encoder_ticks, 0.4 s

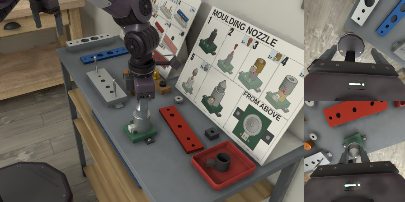R joints 29 133 -69 114 -48 22 -46, 192 -587 87, 0 1 -100, -73 -69 0, 33. L joints 115 8 -105 108 -71 19 -170, 374 -32 129, 0 0 -100, 0 -100 0, 110. Torso joints 719. Base. Camera -350 -953 611, 68 42 -60, 53 -85 1
2381,3556,1265,3342,1504,2297,1526,33,3352,2143,848,3282,1239,2268,113,110,719,0,0,2048

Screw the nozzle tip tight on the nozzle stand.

2398,3550,1259,3335,1491,2301,1611,23,3352,2143,847,3281,1239,2269,113,110,719,0,0,2048
